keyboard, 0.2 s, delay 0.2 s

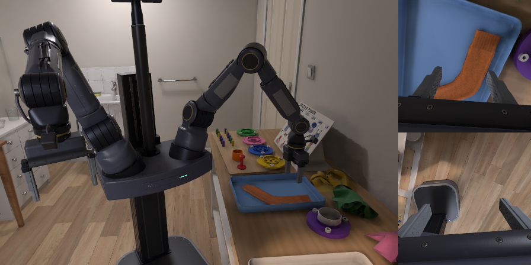R -313 311 517, 0 100 0, -87 0 -50, 110. L 376 542 951, 0 100 -1, 25 -1 -97, 72. Base. Camera 1410, -1 34 94, 100 3 0

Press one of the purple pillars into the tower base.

L> a20 r4 w47 q3 x7
